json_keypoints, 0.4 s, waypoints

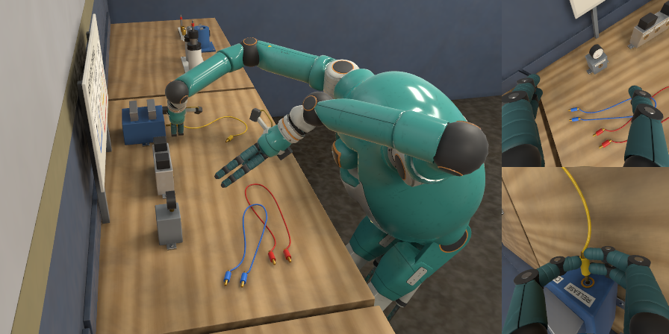R 594 -455 39, 1 -62 -79, 5 78 -62, 5, tips 0 -13 129, 12 6 131, -12 11 130. L 499 204 239, 71 -22 -67, -50 -82 -26, 126, tips 0 75 145, 12 -74 147, -12 -74 147. Base. Camera 672 1213 859, -17 -84 -51, -98 20 0
{"right": {"points": [592.3, -380.5, 133.2, 593.0, -464.7, 46.8, 594.3, -444.9, 31.2], "thumb": [0.0, -13.5, 129.3], "index": [11.5, 6.4, 130.9], "middle": [-11.5, 11.4, 130.1]}, "left": {"points": [414.1, 230.6, 319.8, 462.2, 144.0, 220.3, 536.0, 264.1, 258.6], "thumb": [0.0, 75.1, 145.5], "index": [11.5, -74.1, 146.5], "middle": [-11.5, -74.1, 146.5]}, "base": [0.0, 0.0, 0.000]}

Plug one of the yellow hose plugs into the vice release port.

{"right": {"points": [604.6, -380.1, 133.3, 605.6, -462.3, 45.3, 606.6, -446.6, 32.9], "thumb": [0.0, 0.5, 120.2], "index": [11.5, -6.9, 122.6], "middle": [-11.5, -0.1, 123.5]}, "left": {"points": [413.9, 230.7, 319.9, 462.1, 143.9, 220.4, 535.9, 264.1, 258.7]}}
